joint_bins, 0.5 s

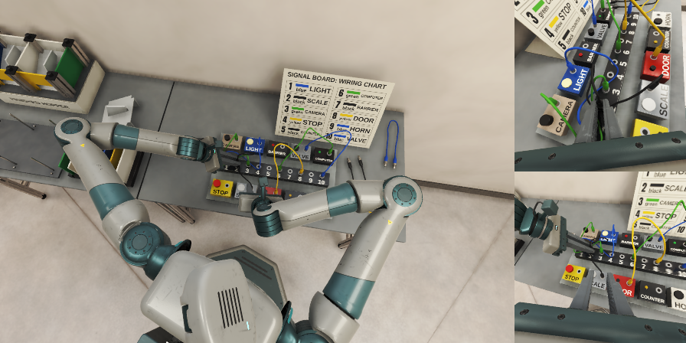R joints 97 8 -87 143 -119 88 -68, 397 102 213, 43 42 -80, 47 -86 -19, 28. L joints 86 73 -104 138 -121 47 -151, 495 249 72, 41 -40 -82, -71 -70 -1, 13. Torso joints 713. Base. Camera 150 -53 1157, 30 17 -94, 49 -87 0

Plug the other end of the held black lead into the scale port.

128 129 128 126 128 127 126 55 124 126 127 125 124 125 128 0 127 128 128 128
